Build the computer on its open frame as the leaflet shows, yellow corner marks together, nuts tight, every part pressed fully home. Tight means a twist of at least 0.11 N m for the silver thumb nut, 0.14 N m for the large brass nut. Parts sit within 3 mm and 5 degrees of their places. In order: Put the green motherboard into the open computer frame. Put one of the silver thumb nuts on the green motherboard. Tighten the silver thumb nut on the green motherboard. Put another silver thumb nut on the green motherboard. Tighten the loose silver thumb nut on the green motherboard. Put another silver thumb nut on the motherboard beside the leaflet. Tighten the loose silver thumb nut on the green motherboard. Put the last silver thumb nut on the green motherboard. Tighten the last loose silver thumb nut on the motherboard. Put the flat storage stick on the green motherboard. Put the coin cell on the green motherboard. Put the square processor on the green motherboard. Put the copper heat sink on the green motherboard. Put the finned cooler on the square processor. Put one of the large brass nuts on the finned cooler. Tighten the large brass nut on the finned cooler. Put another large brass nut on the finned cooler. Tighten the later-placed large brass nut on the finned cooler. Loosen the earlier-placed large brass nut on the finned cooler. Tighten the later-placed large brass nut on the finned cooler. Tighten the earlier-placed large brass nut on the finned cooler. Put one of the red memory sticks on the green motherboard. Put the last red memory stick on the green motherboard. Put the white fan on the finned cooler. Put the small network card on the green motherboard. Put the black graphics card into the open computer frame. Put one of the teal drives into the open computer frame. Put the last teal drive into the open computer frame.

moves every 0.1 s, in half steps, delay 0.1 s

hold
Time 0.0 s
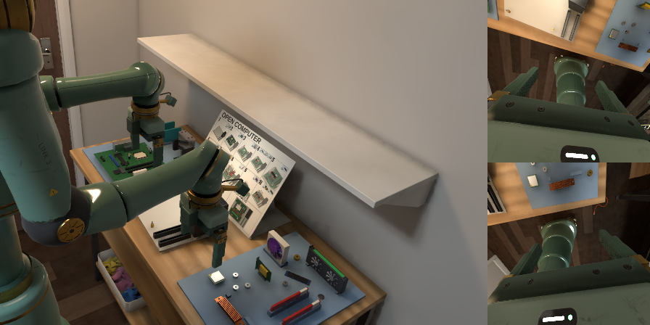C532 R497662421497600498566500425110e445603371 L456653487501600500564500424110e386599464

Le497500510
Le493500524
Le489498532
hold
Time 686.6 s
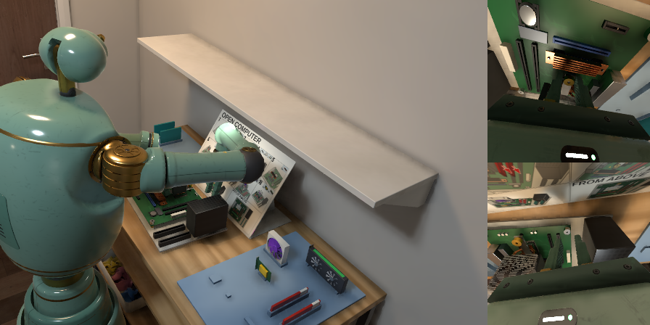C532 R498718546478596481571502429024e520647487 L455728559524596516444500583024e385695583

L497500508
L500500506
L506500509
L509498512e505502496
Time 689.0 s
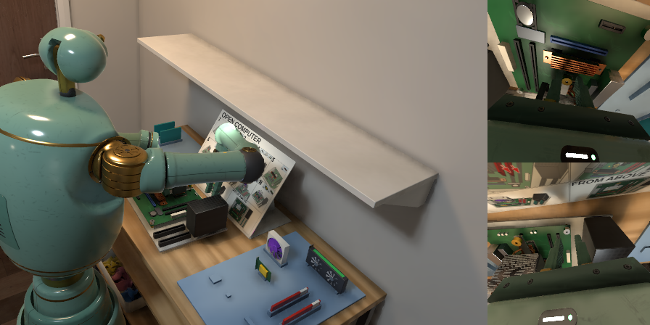C532 R497718546478596481571502429024e520647487 L455728559524596515444501583024e384695584

L506498509
hold
hold
hold
L503498507
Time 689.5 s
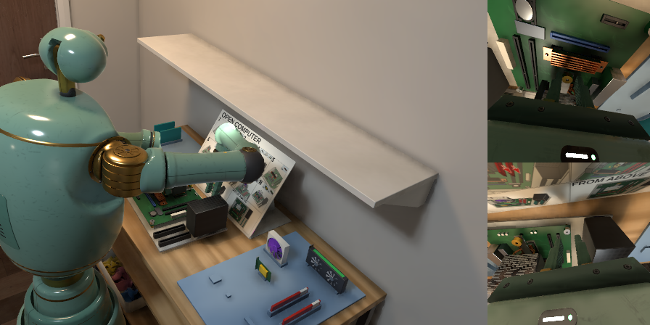C532 R497718546478596481571502429024e520647487 L456728560524596515445501583025e384695584

L506498509
L506498504
L507498497
L508500493
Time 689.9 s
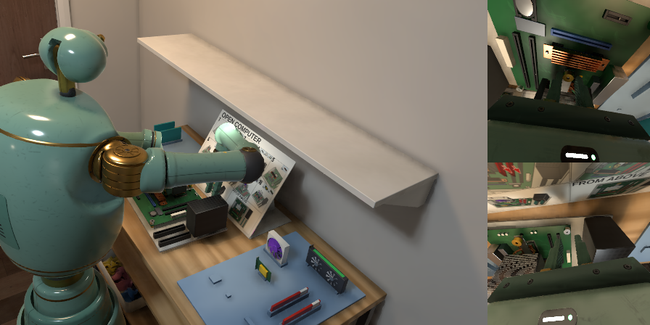C532 R497718546478596481571502429024e520647487 L457728561524596515444501583024e385695584

L504500490
L501500491
L496500491
L493500488
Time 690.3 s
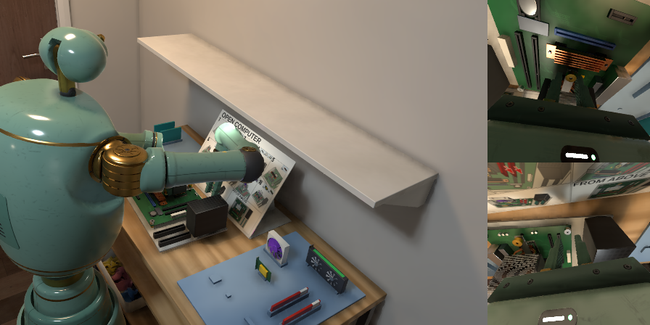C532 R497718546478596481571502429024e520647487 L458728560524596516444500583025e386695583

L490500487
L491500488
L492500490
L491498495
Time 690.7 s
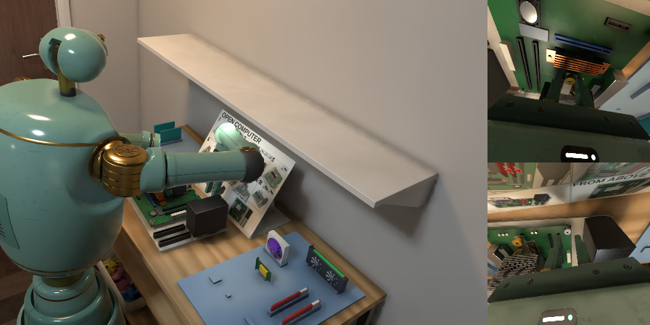C532 R497719546478596481571502429024e520647487 L456728559524596517444500583025e386695583

L492498501
L492498507e489504500
L493498509
L496500506
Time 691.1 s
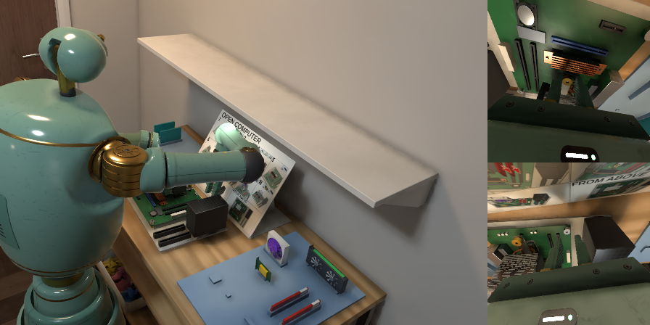C532 R498718546478596481571502429024e520647487 L455728559524596515444501583024e384695583

L500500506
L506500509
L508500510
L508500510
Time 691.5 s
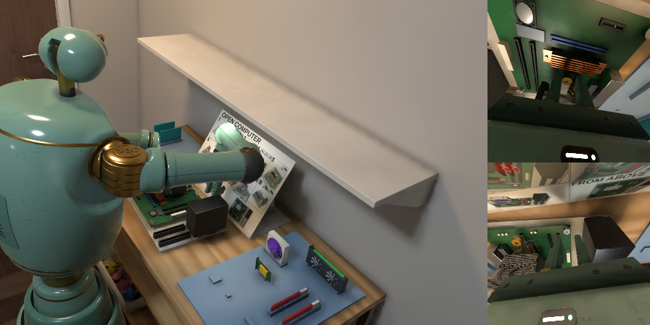C532 R497718546478596481571502429024e520647487 L456728560524596515445501583025e384696584

L508498510
L506498504
L506498498
L506498493
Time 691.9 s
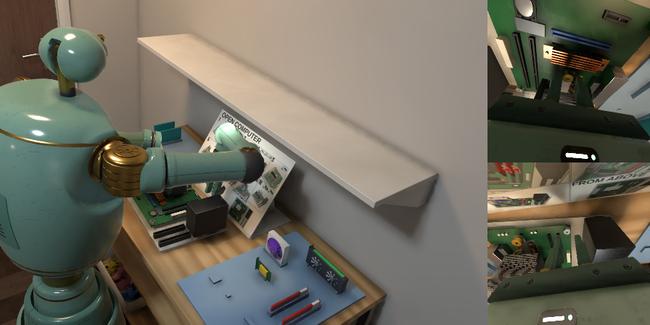C532 R497718546478596481571502429024e520647487 L457728561524596515444501583024e385695583

L506498489
L503498490
L497498493
L494498490
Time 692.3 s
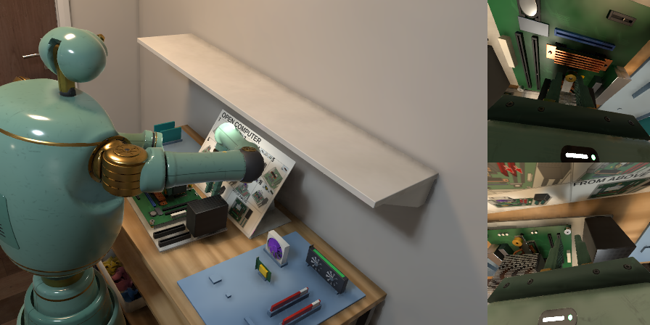C532 R497718546478596481571502430024e520647487 L458728560524596516444500583025e386695583

L490500487
L490500487
L492500490
L492500497
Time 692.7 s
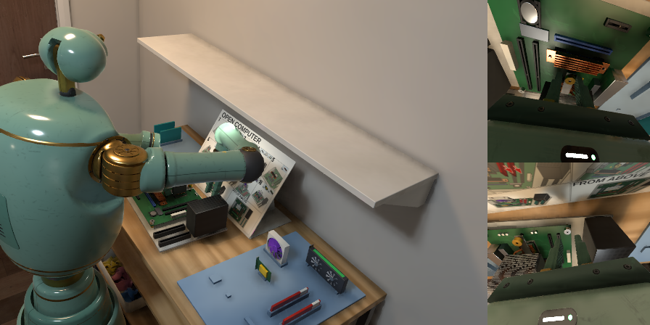C532 R497718546478596481571502429024e520647487 L456728558524596516444500583025e386695583

L492500501
L492498507
L493498509
L497498508
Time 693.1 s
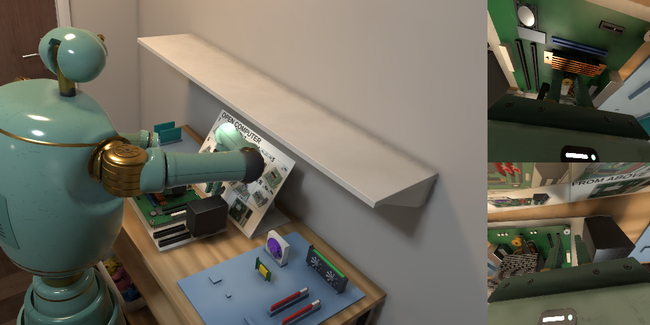C532 R497718546478596481571502429024e520647487 L455728559524596516444501583024e384695584

L502500506
L506500509
L506500510
L508500510
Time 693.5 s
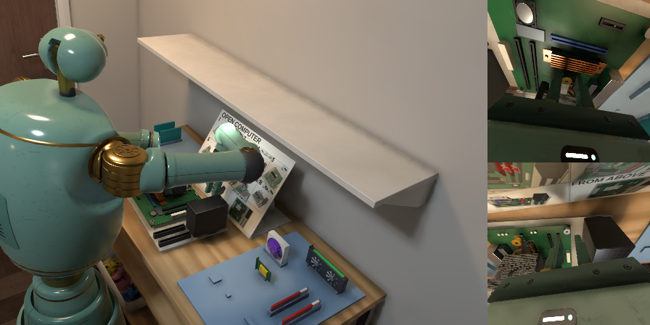C532 R497718546478596481571502429024e520647487 L455728560524596515445501583025e384695584

L508500510
L506500504
L506498498
L506498493
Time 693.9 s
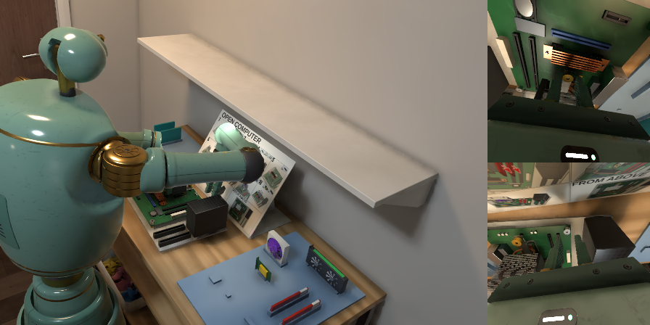C532 R497718546478596481571502429024e520647487 L457728561524596515444501583024e385695584

L504500490
L501500491
L497500493
L494500491
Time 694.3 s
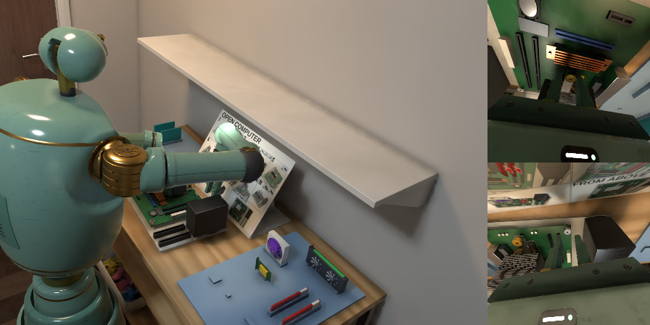C532 R497718546478596481571502429024e520647487 L458728560524596516444500583025e386695583

L491498488
L491498488
L492498490
L491500495
